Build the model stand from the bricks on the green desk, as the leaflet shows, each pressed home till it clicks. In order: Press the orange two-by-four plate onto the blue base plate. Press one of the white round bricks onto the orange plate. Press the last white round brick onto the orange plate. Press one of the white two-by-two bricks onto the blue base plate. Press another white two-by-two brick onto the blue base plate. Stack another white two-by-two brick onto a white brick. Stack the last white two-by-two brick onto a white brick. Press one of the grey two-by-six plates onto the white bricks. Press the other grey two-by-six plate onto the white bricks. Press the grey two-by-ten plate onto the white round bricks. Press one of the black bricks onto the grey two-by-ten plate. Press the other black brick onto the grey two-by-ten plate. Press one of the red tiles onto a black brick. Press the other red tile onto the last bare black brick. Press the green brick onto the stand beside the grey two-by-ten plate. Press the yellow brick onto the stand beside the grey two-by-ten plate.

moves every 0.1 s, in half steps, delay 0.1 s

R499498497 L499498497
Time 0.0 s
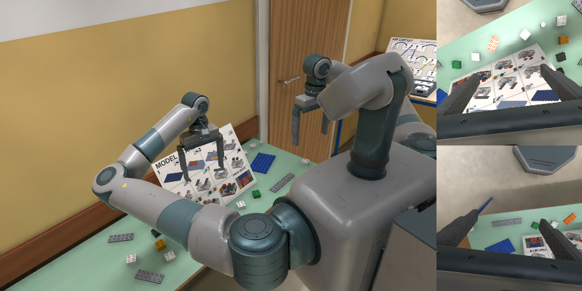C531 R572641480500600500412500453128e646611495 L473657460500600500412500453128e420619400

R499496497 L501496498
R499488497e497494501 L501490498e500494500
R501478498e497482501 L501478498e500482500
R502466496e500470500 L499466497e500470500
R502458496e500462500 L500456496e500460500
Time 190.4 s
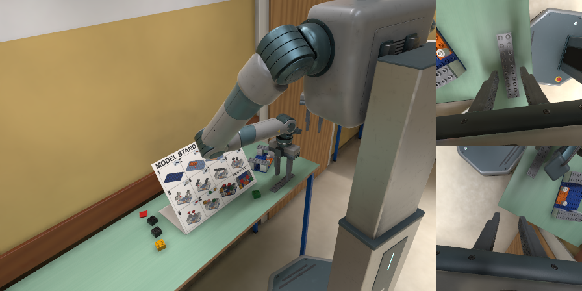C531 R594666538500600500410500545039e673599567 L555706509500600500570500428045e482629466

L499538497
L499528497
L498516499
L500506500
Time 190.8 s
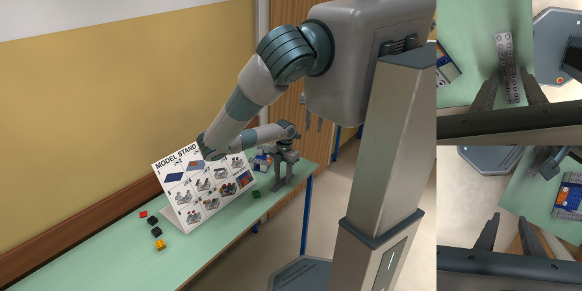C531 R594666538500600500410500545039e673599567 L555713509500600500570500429045e484631465

hold
hold
L499498497500500500460
L499498497500500500460
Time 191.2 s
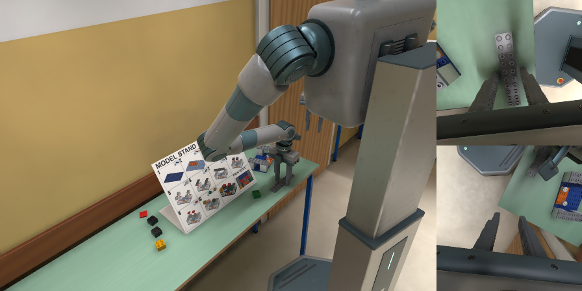C531 R594666538500600500410500545039e673599567 L555714509500600500570500428045e484631465

L499498497500500500466
hold
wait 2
L499476502500498500500
L496454509500496500500
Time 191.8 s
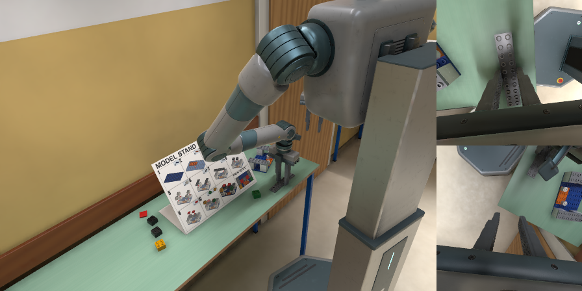C531 R594666538500600500410500545039e673599567 L555714509500600500570500428030e484631465

L487434534500490500500
L476432562500484500500
L465436585500478500500
L457444597500476500500
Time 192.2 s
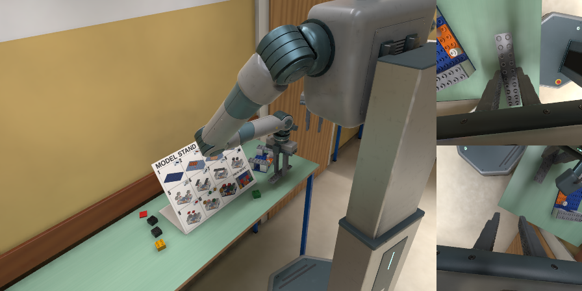C531 R594666538500600500410500545039e673599567 L552704516500600500575500433030e482628468

L454456604502474501500
L456466610502474501500
L454474613502474501500
L455482611502476501500e520478547
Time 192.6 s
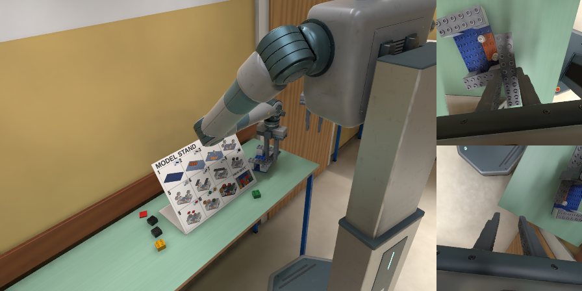C531 R594666538500600500410500545039e673599567 L545696534500600500584500446030e482622477

L459500593502480501500
L469516572502488501500
L481522542502494501500
L489518519
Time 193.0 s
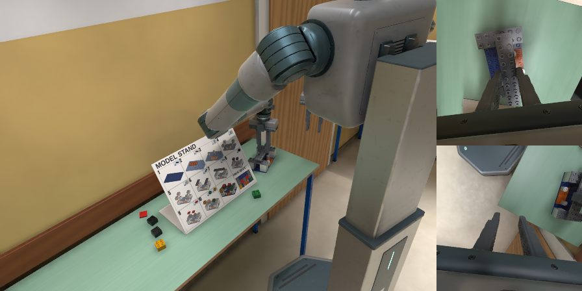C531 R594666538500600500410500545039e673599567 L539696549500600499589500455030e485619484

L496510505
L499506497
hold
hold
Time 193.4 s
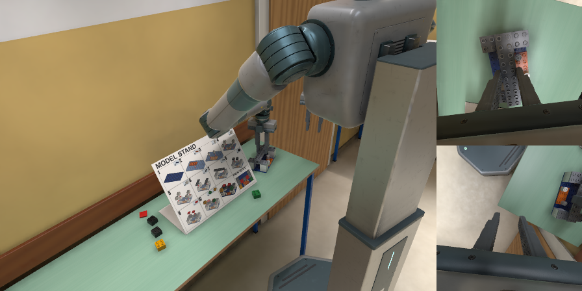C531 R594666538500600500410500544039e673599567 L538699552500600500590500456030e487619485

hold
L500500500
L500502500
hold
L499502497
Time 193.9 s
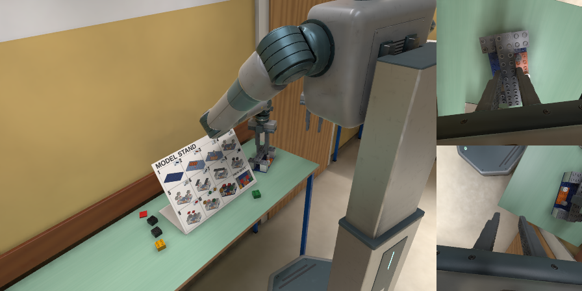C531 R594666538500600500410500545039e673599567 L538700552500600500590500456030e487619485

L499502497
L499504497
L499510497
L499514497
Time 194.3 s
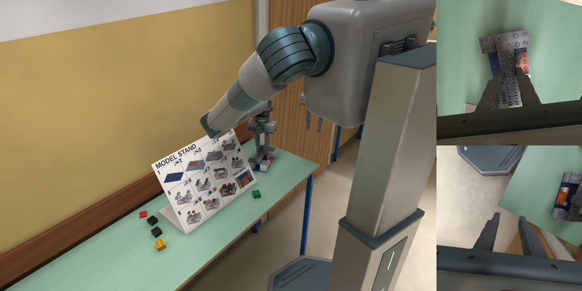C531 R594666538500600500410500545039e673599567 L538700552500600500590500455030e487620485

L499520497
L499526497
L499526497
L499520497
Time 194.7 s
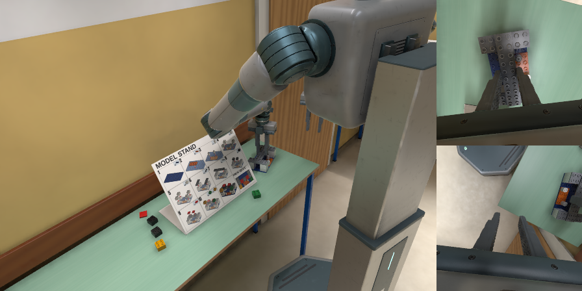C531 R594666538500600500410500544039e673599567 L538701553500600500590501455031e488620485

L498510495
L499502493
hold
L499500493
hold
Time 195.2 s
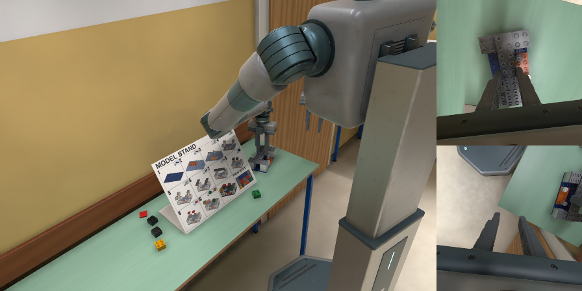C531 R594666538500600500410500545039e673599567 L538701553500600500590501455030e488620485

hold
hold
hold
L499500497501500498514
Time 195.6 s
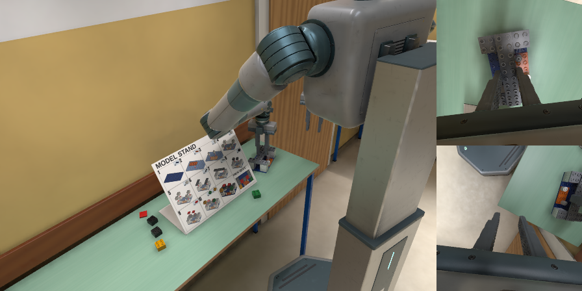C531 R594666538500600500410500545039e673599567 L538701552500600500590501455030e487620485

L499500497501500498508
hold
L499498497500500500500
L499494497
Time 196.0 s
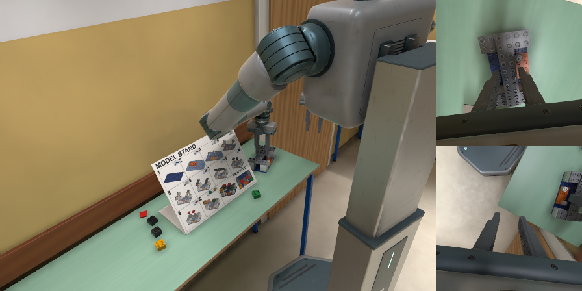C531 R594666538500600500410500545039e673599567 L538702552500600500590500455038e487620484

L499476497500492500500
L498452495500482500500
L491426487500470500500
L481412478500460500500
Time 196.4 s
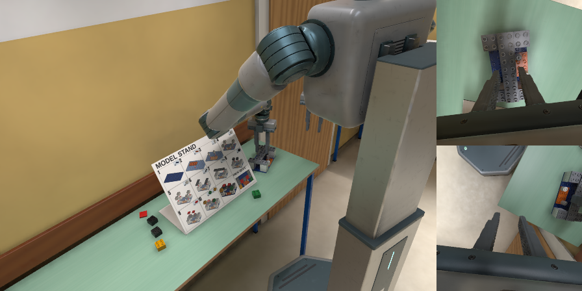C531 R594666538500600500410500544039e673599567 L538697552500600500592500461038e486619484

L473406463500456500500
L466410449500454500507
L461416438500452500500
L456424433498452499500e446488460
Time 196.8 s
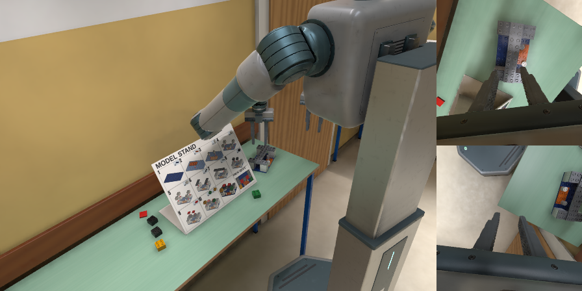C531 R594666538500600500410500545039e673599567 L533681546500600501599500486045e479617481

L451432429498452499500e436472462
L449438426497454501500e422454464
L445444419497454501500e422454455
L440448415498452499500e419448447
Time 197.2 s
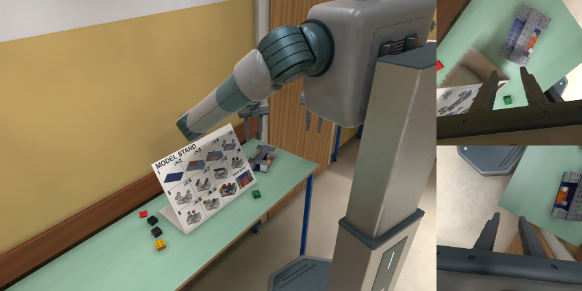C531 R594666538500600500410500545039e674599567 L525669534500600501599500515045e468614473

L439454412498452499500e425458434
L436458413498452499500e432462429
L436460413498452499500e432454429
L433462416498452499500e434452423
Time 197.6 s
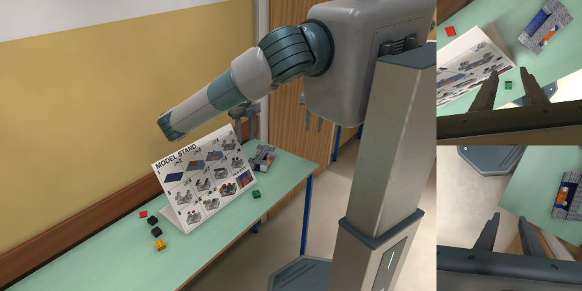C531 R594666538500600500410500545039e674599566 L514661520500600501591500542045e455606462

L431462420498452499500
L429466421498454499500
L427468420498454499500
L426472417498454499500
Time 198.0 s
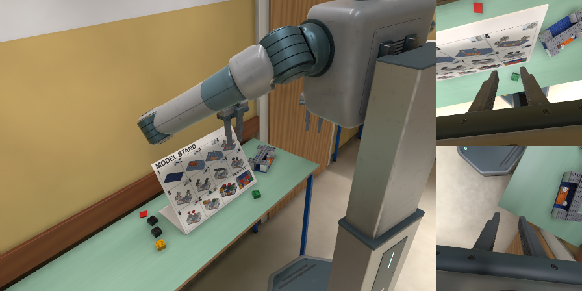C531 R594666538500600500410500545039e674599567 L502655506500600501575499566045e444599448

L423476418497452501500
L421480419497452501500
L417484422497454501500
L416486424500454500500
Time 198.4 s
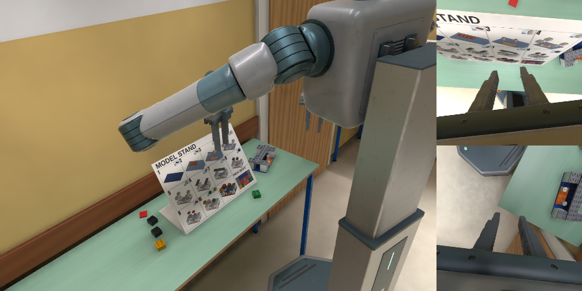C531 R594666538500600500410500545039e674599567 L488651492500600500553500585045e437593428

L416488424500454500500
L418488425500452500500
L417488426500454500500
L414492429500454500500
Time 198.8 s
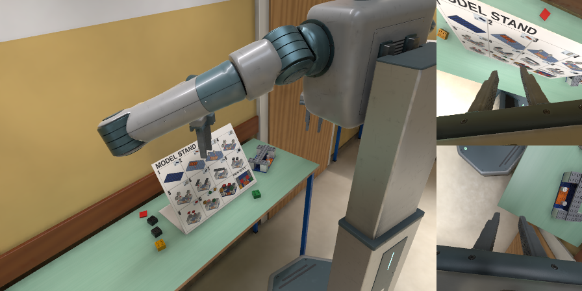C531 R594666538500600500410500545039e673599567 L473649480500600500527500596045e433582407

L412498433500454500500
L411502435499452502500
L413502436499452502500
L412500437499452502500
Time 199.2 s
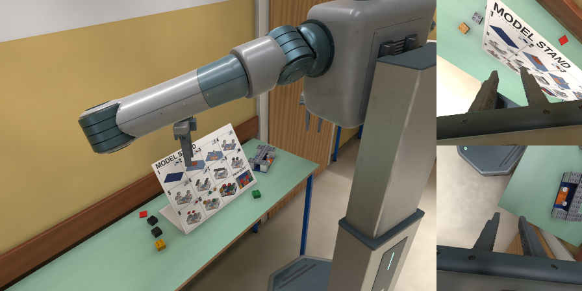C531 R593666538500600500410500545039e673599567 L457649468500600500499500600045e433569389

L410500441500454500500
L410502443500454500500
L409508440500454500500
L411514439500452500500
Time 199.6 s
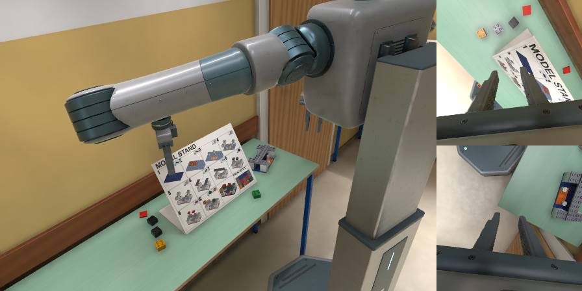C531 R593666538500600500410500545039e673599567 L441650458500600500471500596045e435556378

L413522440499452502500
L419532447499454502500
L432548456499456502500
L449568463500458500500
